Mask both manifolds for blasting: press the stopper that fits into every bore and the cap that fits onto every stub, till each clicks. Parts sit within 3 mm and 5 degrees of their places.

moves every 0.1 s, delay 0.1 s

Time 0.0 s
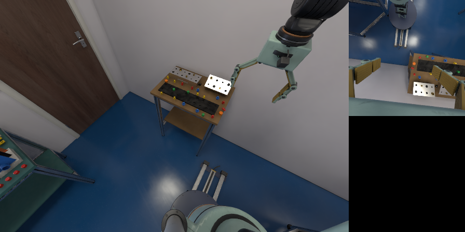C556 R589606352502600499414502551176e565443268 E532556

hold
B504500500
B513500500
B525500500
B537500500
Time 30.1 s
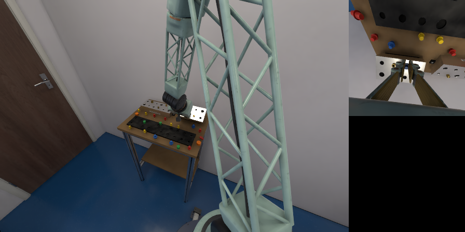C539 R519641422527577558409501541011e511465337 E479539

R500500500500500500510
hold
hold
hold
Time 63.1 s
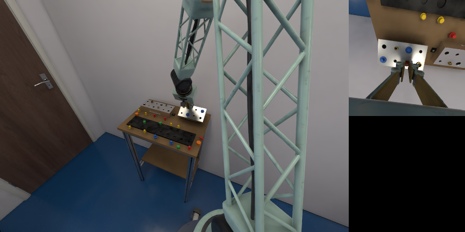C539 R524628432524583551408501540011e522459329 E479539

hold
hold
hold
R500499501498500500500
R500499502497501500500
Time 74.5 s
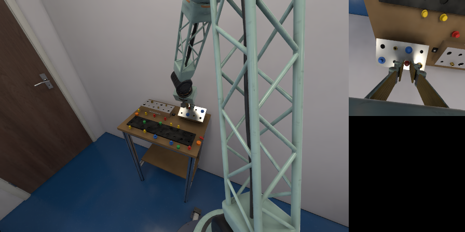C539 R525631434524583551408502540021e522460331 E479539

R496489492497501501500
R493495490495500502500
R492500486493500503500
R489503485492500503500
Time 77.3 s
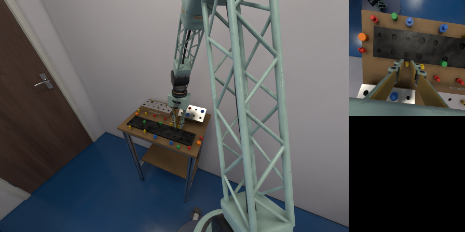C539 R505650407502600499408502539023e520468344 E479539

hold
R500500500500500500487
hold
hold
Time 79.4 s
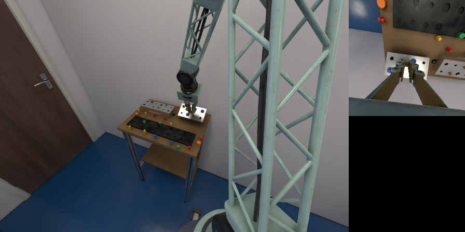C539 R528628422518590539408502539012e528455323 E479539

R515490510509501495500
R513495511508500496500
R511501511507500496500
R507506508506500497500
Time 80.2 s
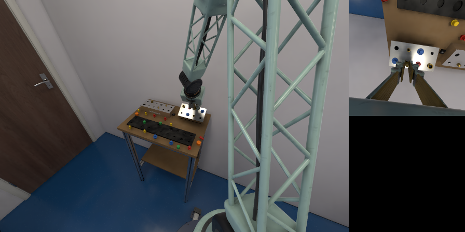C539 R535628428524582552408502540012e528457326 E479539

hold
R501501500
R502503500500501499500
R502504501
R501504502
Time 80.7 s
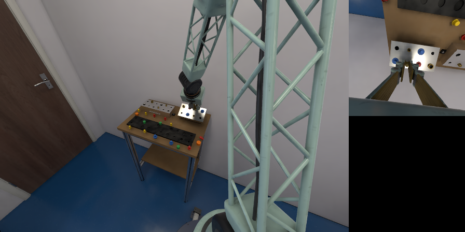C539 R535629428525582551409503540012e527458327 E479539

R501503502
R501504502
R502504502
R502504502
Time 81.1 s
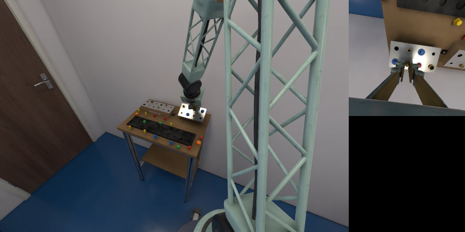C539 R535630429525582552409503540012e527458329 E479539

R502503501
R502503501500500500500
R502503501
hold
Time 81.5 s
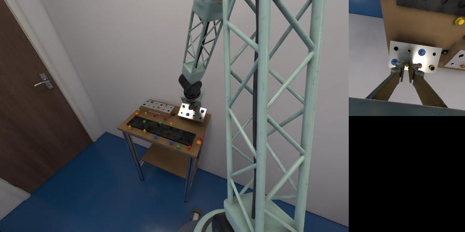C539 R536631429525582552408502540012e527459330 E479539

R500500500500500500500
R501500499
hold
hold
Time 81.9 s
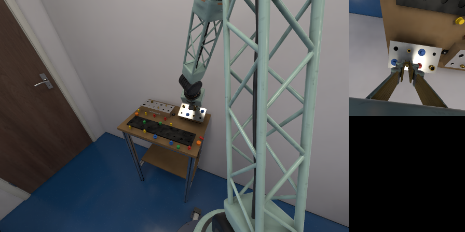C539 R536631429524582552408502540012e527459330 E479539

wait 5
R501499498
hold
hold
R500500500
hold
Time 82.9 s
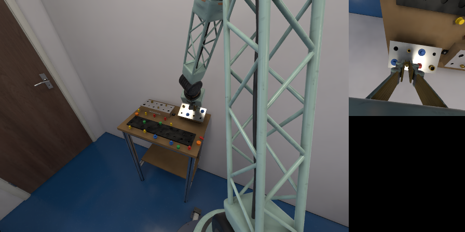C539 R536631429524582552408502540012e527459330 E479539

hold
hold
R500500500500500500510
hold
hold
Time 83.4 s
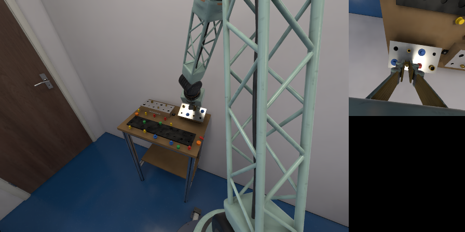C539 R536631429524582552408502540012e527459330 E479539

hold
hold
hold
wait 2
R499493495499500500500
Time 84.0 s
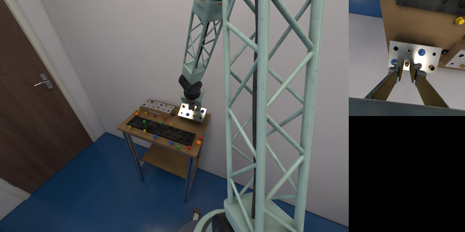C539 R536631429524582552408502540022e527459330 E479539

R496488491
R490490489497500502500
R485498491494500503500
R483501492493500503500
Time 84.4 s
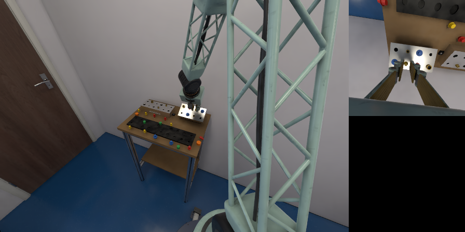C539 R532628425523585548408502540022e527456324 E479539

R481504493492500503500
R480507494492500503500
R480509495492500504500
R479509493492500504500
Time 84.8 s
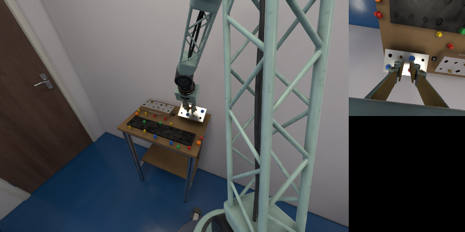C539 R523630422519590538408503540022e524457325 E479539

R478509493491500504500
R476510493491500505500
R474510492490500505500
R471510491489500506500
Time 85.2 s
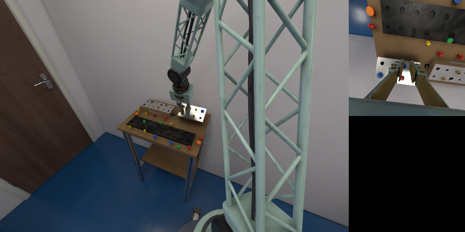C539 R512634419515595526409503540022e521459329 E479539

R467512490488500506500
R466513490487500507500
R465513490487500507505
R472514491488500507500
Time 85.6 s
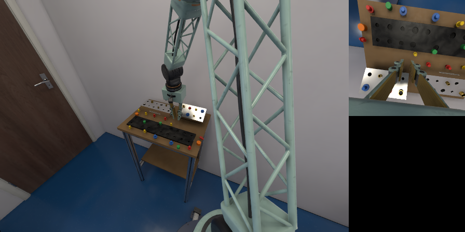C539 R498639415508599509408504540022e515464336 E479539

R480513493491500506500
R490512497494500504496
R497510499
R501506500499500502500
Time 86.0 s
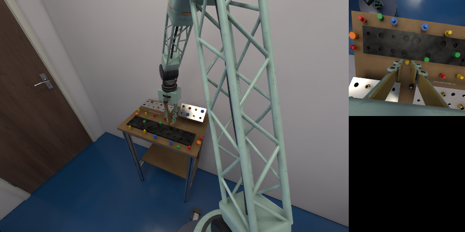C539 R492644413503600499408503540023e513468342 E479539

hold
R500500500
hold
R500500500
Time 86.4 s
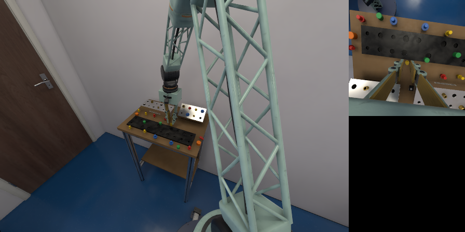C539 R492645413502600499408502540023e514469343 E479539

hold
hold
R500504501
R500507501499499500500
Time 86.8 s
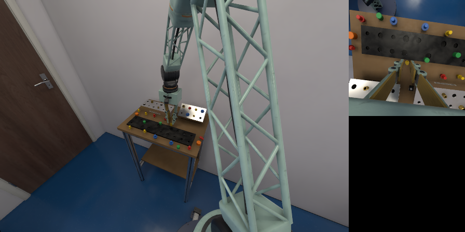C539 R492645413502600499408502540023e514469343 E479539

R500509501
R500509499
R500507499
R500505500
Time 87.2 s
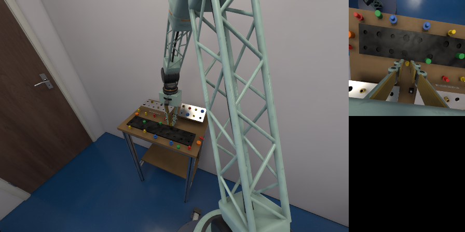C539 R492649413502600498408503539023e513471346 E479539

R500503501
R500502500
hold
R500500500501500500488
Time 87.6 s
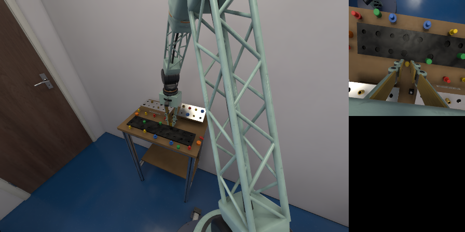C539 R492650413502600498408503539023e513471347 E479539

hold
hold
hold
hold
hold
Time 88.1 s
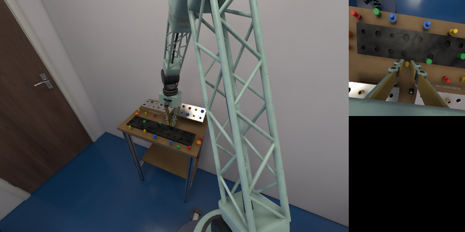C539 R492650413502600499408502539023e513471346 E479539

hold
hold
R500500500500500500497
hold
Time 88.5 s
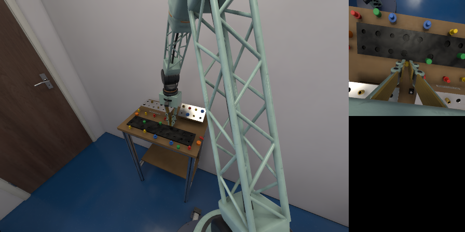C539 R492650413502600499408502539012e513471346 E479539

hold
R500500500500500500496
R500500500500500500509
hold
